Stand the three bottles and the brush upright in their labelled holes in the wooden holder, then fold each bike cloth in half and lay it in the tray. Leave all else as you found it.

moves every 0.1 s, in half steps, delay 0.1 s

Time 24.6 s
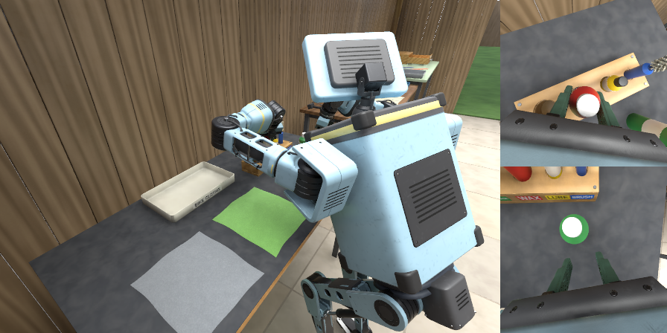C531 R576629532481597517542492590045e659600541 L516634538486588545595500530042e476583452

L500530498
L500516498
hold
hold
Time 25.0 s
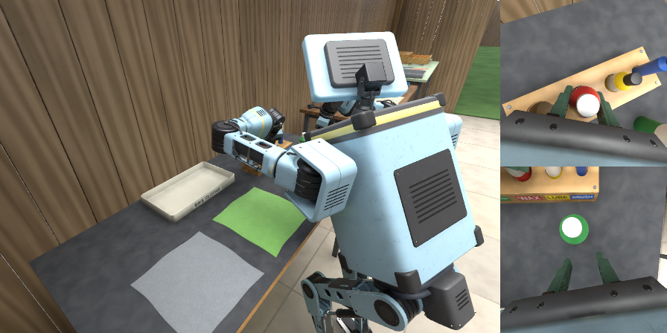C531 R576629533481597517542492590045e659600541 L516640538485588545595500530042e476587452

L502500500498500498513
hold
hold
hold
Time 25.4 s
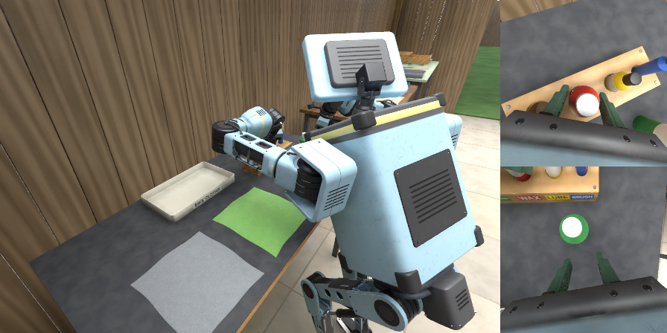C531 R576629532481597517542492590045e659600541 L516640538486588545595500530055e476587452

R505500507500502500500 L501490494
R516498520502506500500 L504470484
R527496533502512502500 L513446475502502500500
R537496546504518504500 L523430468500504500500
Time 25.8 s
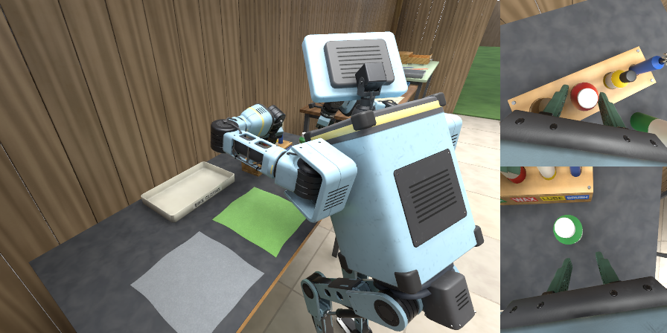C531 R579629536481596519546492588045e662600540 L517634534487588545595499530055e475584450

R545496555504520504500 L539426472498508500529
R546496559504522504500e555492490 L560434480498512500500
R548494559504522504500 L577446490498516500500
R548494559504522504500 L587458497498520500500e537468530
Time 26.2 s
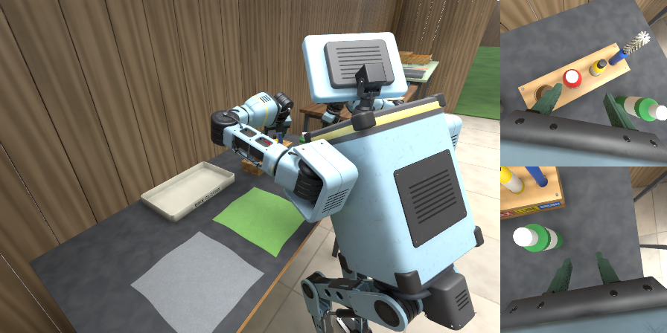C531 R589628549482595524560491580045e674599538 L529620529491589545598500521084e478577452

R548494561503522506500 L592468502500522500500
R548496561503522506500 L597486500500522500500
R546494557504522504500 L599500500498522500500
R543496553504520502500 L595512500498520498500
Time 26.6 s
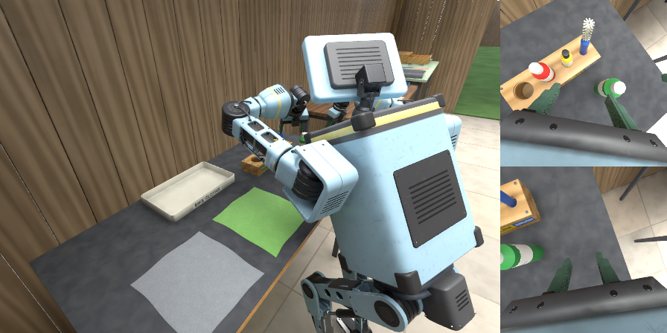C531 R598627560482594529571493570045e681599535 L547616529497589546600500507084e485573458

R534496542504516502500 L578516500498516498500
R523498529504512502500 L554512502500512500500
R512498515502506502500 L532506499500508500500
R505498507 L514504499
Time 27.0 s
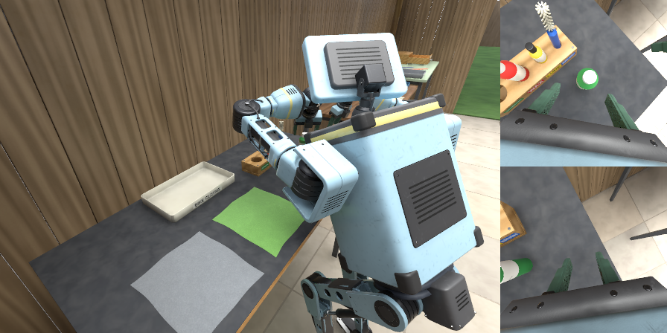C531 R605626569483593533579493561045e687599533 L563618529502589545600500495084e495574466

hold
R500500502
hold
hold
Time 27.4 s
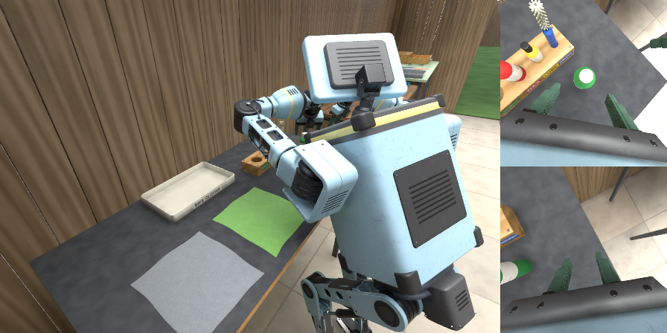C531 R605626569483593533579493561045e687599533 L563619529503589545600499495084e495574466

hold
L501518510
L502538522502500502500
L501556530
L500560534
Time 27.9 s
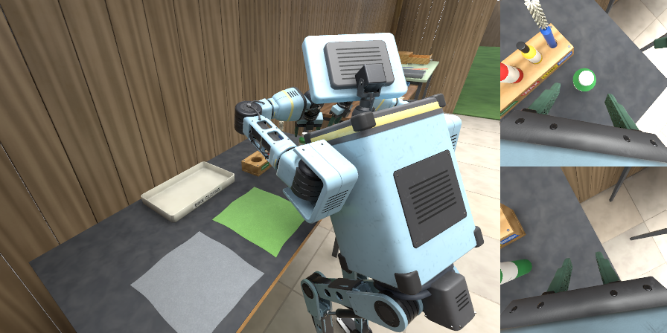C531 R605626569483593533579493561045e687599533 L563623532502589545600500495084e496576467

L501560532
L501552526
L502542520
L500530516
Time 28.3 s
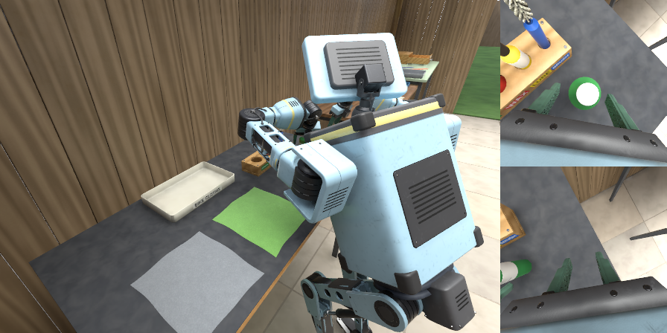C531 R605626569483593533579493561045e687599533 L564636539502589545600500495084e499585471

L501516508
hold
hold
L500500500500500500460
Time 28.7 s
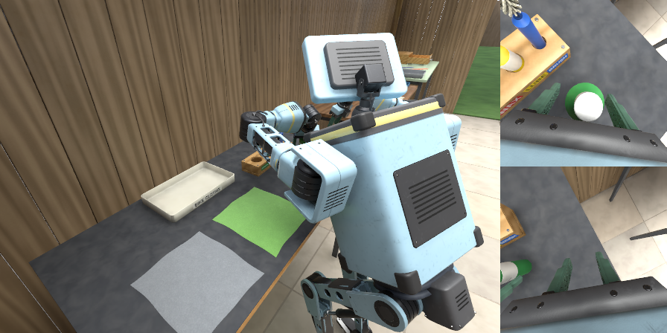C531 R605626569483593533579493561045e687599533 L564639541502589546600500495084e499586471

L500500500500500500460
L500500500500500500466
hold
hold
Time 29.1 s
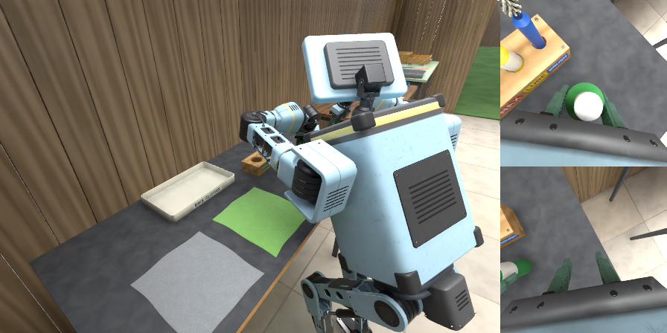C531 R605626569483593533579493561045e687599533 L564639541502589546600500495051e499586471

hold
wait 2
R483502488500496498500 L498476498
R466504478498488496500 L494450495
R449506469496480496500 L475430485500496500500
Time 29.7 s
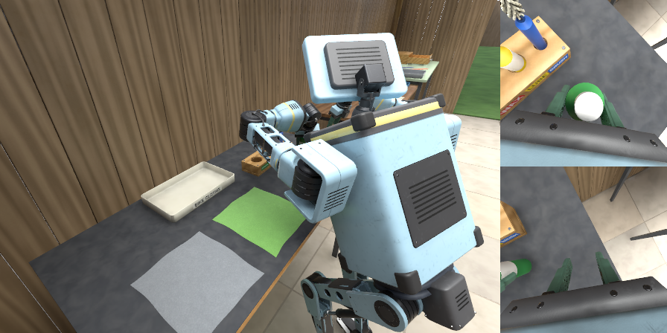C531 R603626567483593532577492563045e686599533 L564636540502589546600500495051e499585471

R438506461495476493500e450496519 L457430469500492500500e465454466
R430508457495474493500e444494520 L436446453500488500500
R428506454495474493500 L423468444500486500500
R430508455495474491500 L420482441500486500500
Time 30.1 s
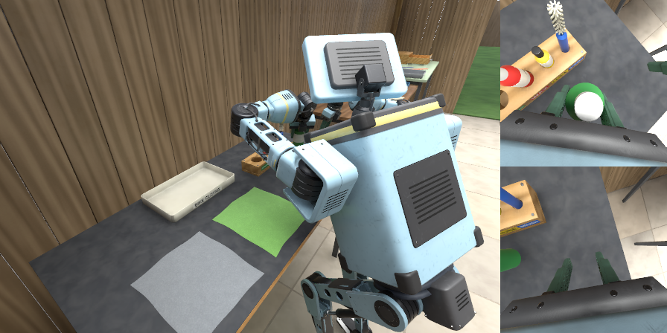C531 R588628558482595525562491578045e671599539 L551623531498589546600500503051e488576462

R430508457497472492500 L420484441500486500500
R430508455495472493500 L420484441498486500500
R430508455495474493500 L418484439498484500500
R428508454495474493500 L416484439500484500500e448492424
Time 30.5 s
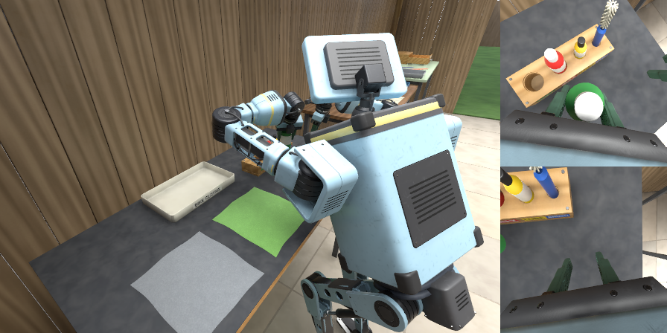C531 R574629549484597519546491588045e660599541 L535620520494589545599500513051e478575451

R428508454495472493500 L415486445500484500500
R430506455495472493500 L410490460500482500500
R432508457495474493500 L407496482498480500500
R434506459497474494500e429490491 L418506520498480500500
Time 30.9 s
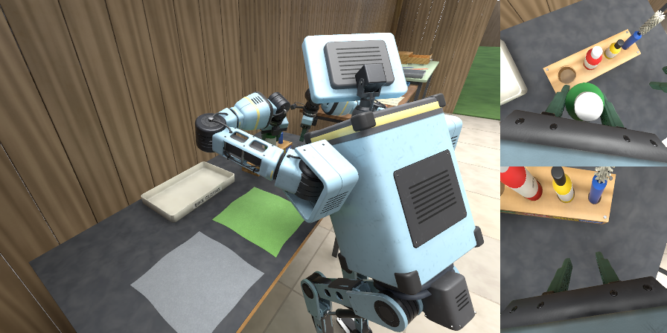C531 R557631538486598511524493597045e639599541 L513618510488589544596500527051e465576432

R441506464497476494500 L435514550500482500500
R457504473496484496500 L458514552500486502500
R472504481498490498500 L478508540502492502500e510496519
R487500491500494500500 L492504521e507494511
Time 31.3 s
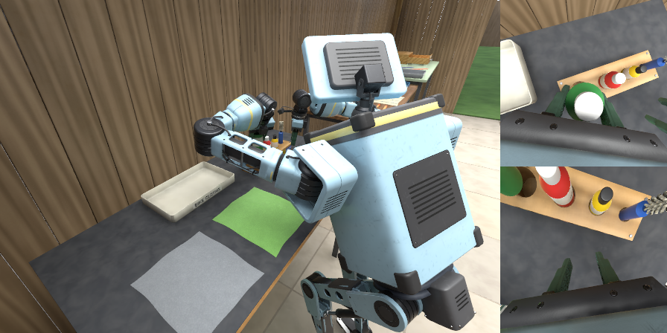C531 R547633532489599507511494599045e628598539 L503621520483589542593500537051e466578435

R496500496 L499500508e503500506
L500498502500500500500
R500500500
hold
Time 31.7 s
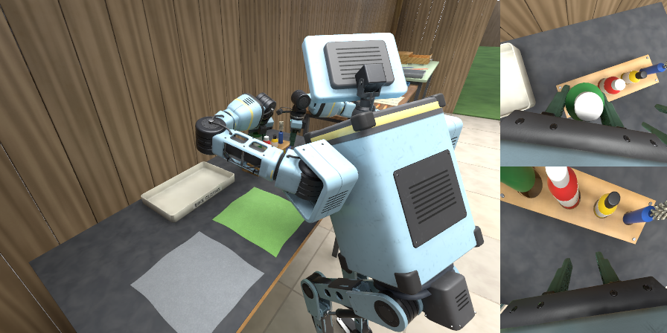C531 R546633532489599507510494599045e627598538 L503621521483589542593500537051e466578436

hold
L502510498
R500500500 L500522498
L500524498
L500520500
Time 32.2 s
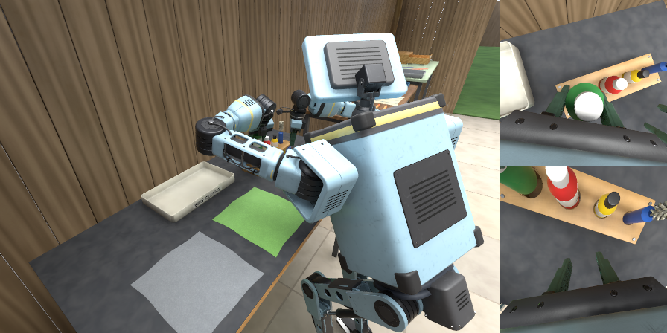C531 R546632532489599507510494599045e627598538 L503623521483589542593500537051e466579436

L500520500
L500522500
L500530498
L502536498
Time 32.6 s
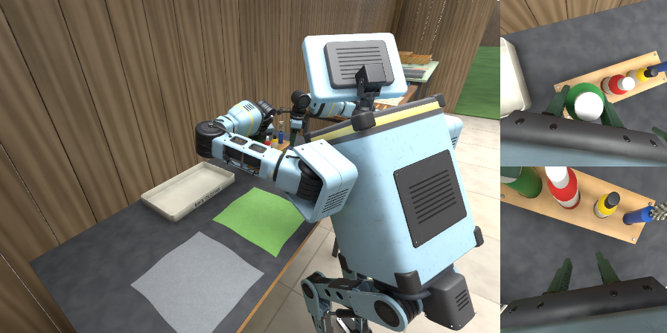C531 R546632532489599507510494599045e627598538 L503629521483589542593500537051e465582436

L502534500
L500528500
L500516498
L500504498
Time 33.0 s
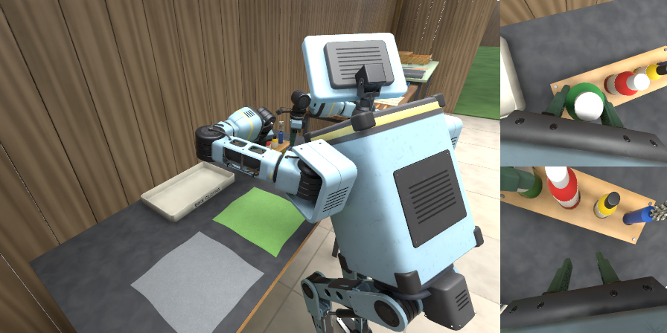C531 R546632532489599507510494599045e627598538 L503636521483589542593500537051e465586436

hold
hold
L500500500500500500513
hold
hold
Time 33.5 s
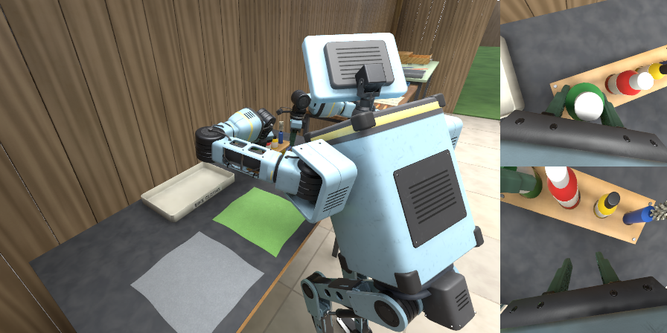C531 R546632532489599507510494599045e627598538 L503636521483589542593500537052e465586436

hold
R498500498498498500500 L503488494
R497500494498496498500 L506466484
R495500489498494498500 L509442475500496498500
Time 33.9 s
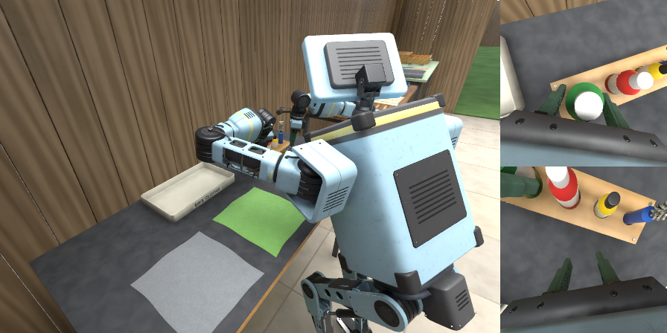C531 R546633532489599506509495599045e626598538 L503634520483589542593500537064e465584435

R493498487498492498500 L510422465498492498500e502456484
R493498485498490496500 L503424468494484497500e507450491
R492498483499488494500 L492440479490474495500
R488498481498488496500 L483456488489468493500
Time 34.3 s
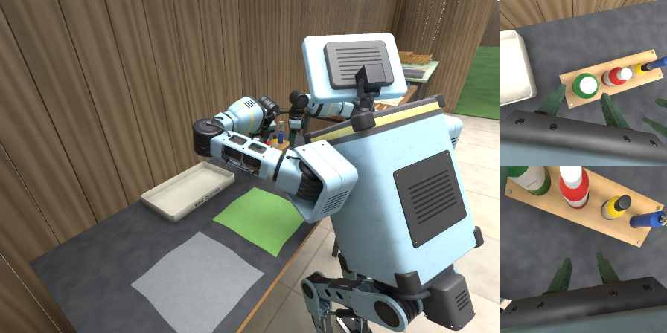C531 R545632528492600505502496600045e623597537 L504619513481590539589499546064e466575433

R486498478496486496500e483484494 L481468494491466493500
R488498477497486494500 L479476494491466493481
R490498479499486494500 L473480493491466493500
R488498481498486496500 L469488493491466493500
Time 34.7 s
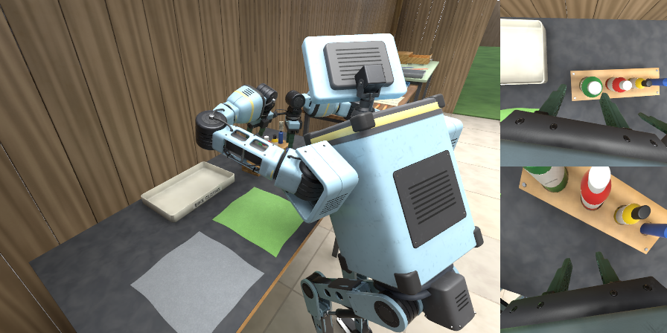C531 R542632525495600502493498600045e620595536 L500613512478593528577499564056e467573435

R490498481496488496500e485486492 L467498493493466493500
R492498483496490496500e485480492 L469506493493466491500
R493498487498492498500e490482495 L473514493495466489500
R495500489500492498500e490488495 L479522494495466489500
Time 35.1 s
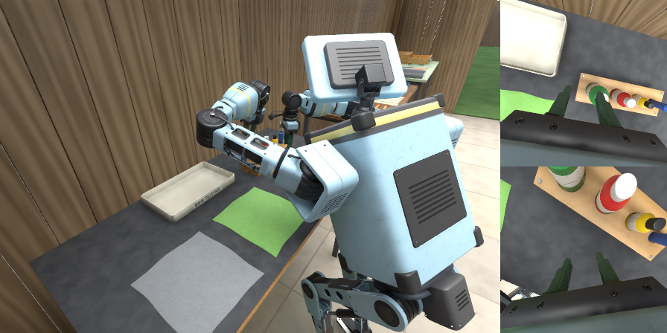C531 R540631521499600500484500599045e616593534 L494611510478596516557499582045e468572435

R497500494500494498500e494496497 L484528494495466489500
R496500496e492498497 L490534497497468490500
L494538497499468488500
L494534497499466488500
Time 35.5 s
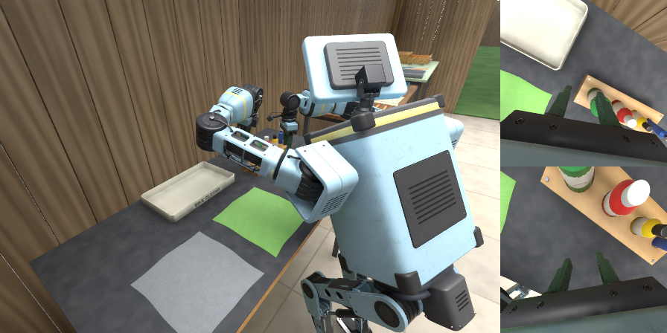C531 R539631519500600500480500598045e614591534 L490619509484598508532498595045e466576435

L494538495497466490500
L496540498497466490500
L496538498499466488500
L494538497499468488500
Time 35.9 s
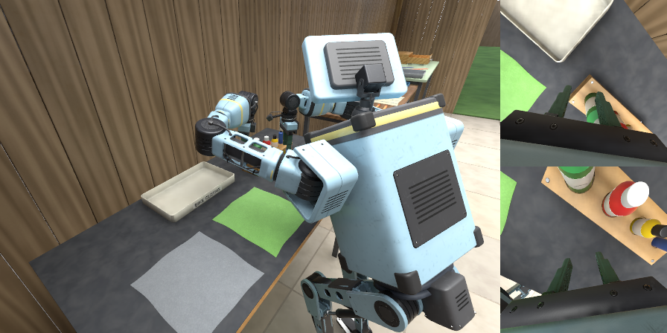C531 R539631519500600500480500598045e614591534 L489626508490599503509498600045e466579435

L494536497499468488500
L496532500497472490500
L498524500499480494500e498506498
L500514500500488496500
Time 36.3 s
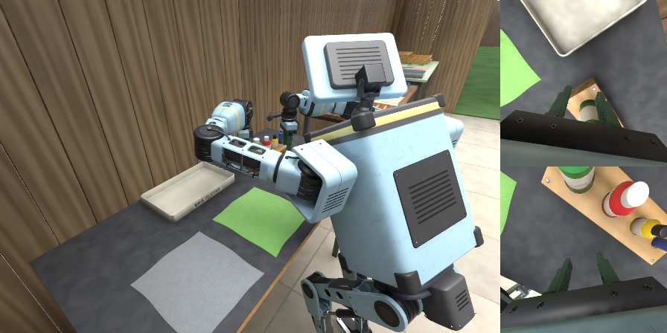C531 R539631519500600500480500598045e614591534 L488633508499600500485500599045e464584435

hold
hold
hold
B499501502
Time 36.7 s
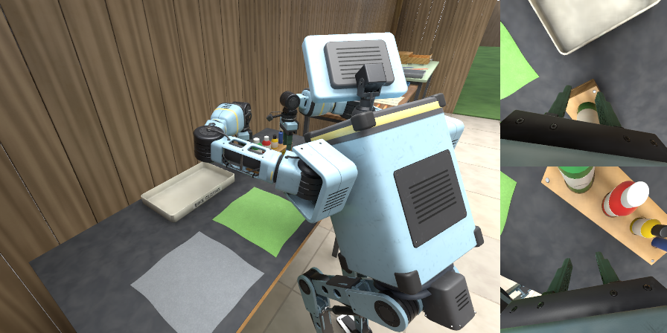C531 R539631519500600500480500598045e614591534 L488635508500600500480500598045e464584434

B497505507
B495509515
B492514524
B488519531
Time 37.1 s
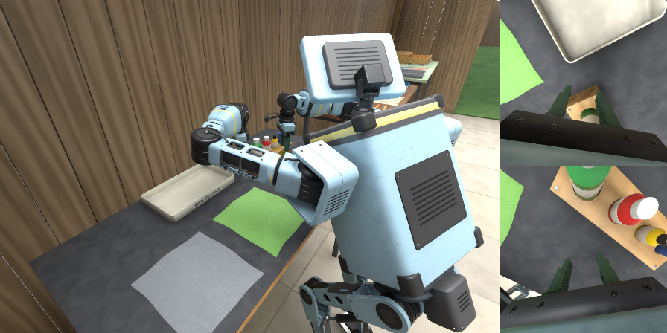C531 R533631513500600500476500597045e607591530 L482635500500600500476500597045e461584425

B485523538
B483526544
B481529549
B479532554
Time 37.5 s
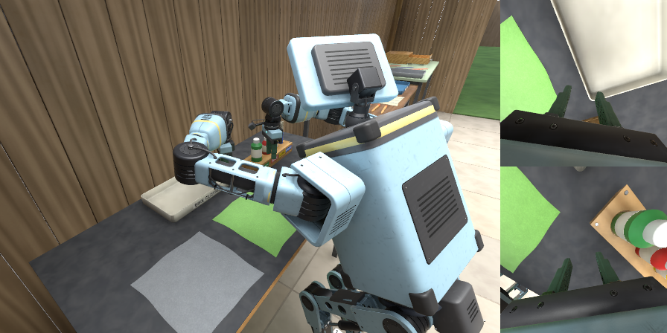C531 R517631494500600500465500594045e592591522 L467635476500600500465500594045e456584404

B478533557
B477534560
B476535561
B476536561
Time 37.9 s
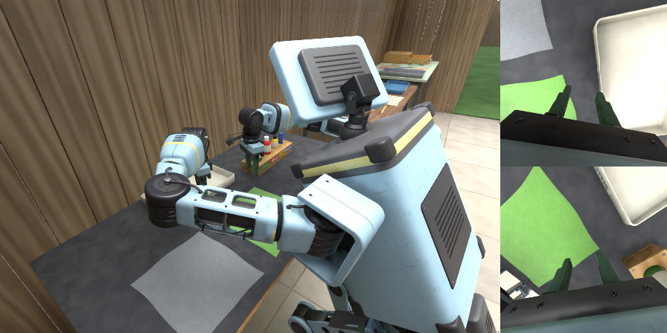C531 R493631457500600500447500585045e559591497 L449635429500600501447500585045e452584352

B477535559
B478534557
B479532554
R502500502 B480529551
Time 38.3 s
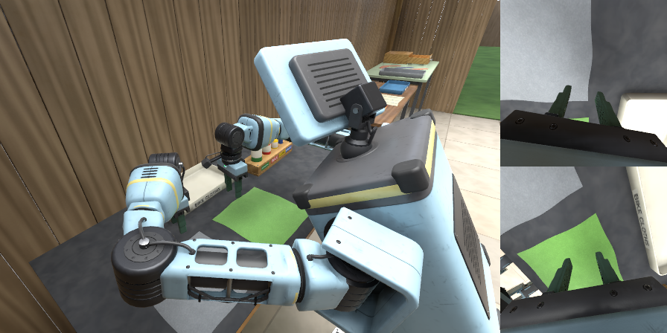C531 R479631421500600500433500575045e536591472 L440635386500600501433500575045e457584310

B483526545
B485523539
B488519532
B491515525
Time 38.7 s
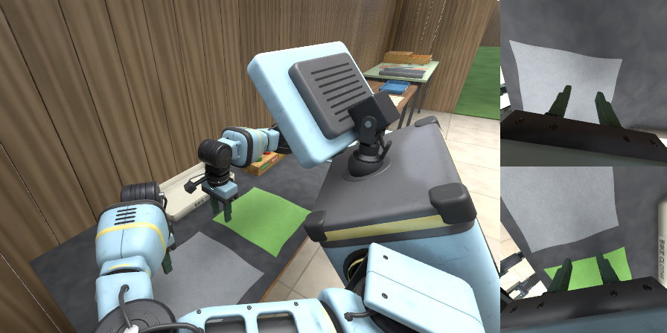C531 R473631395500600500425500566045e524591452 L439635355500600501425499566045e465584282

B494510517
B497505509
hold
hold
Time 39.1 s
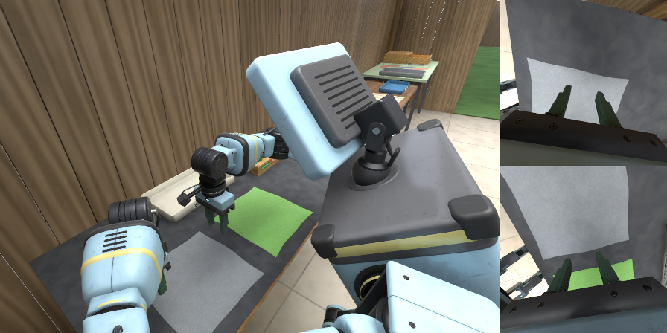C531 R472631387500600500423500563045e521591447 L439635347500600501423500563045e467584275

hold
L500500498
hold
hold
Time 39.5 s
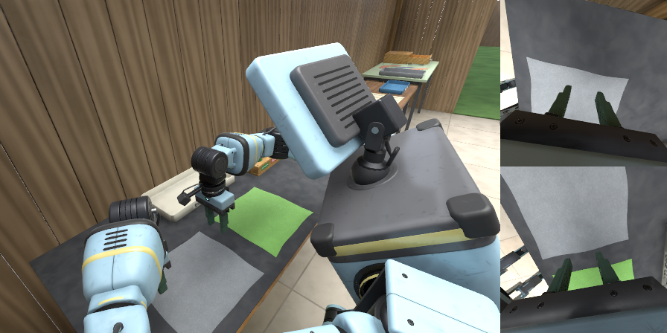C531 R472631388500600500423500563045e521591447 L439635347500600501423500563045e467584275

hold
R502526498 L504522496
R505556494500498500500 L511548493500498500500
R507582493500496500500 L513570491500496500500
R507594493 L513580491498496500500
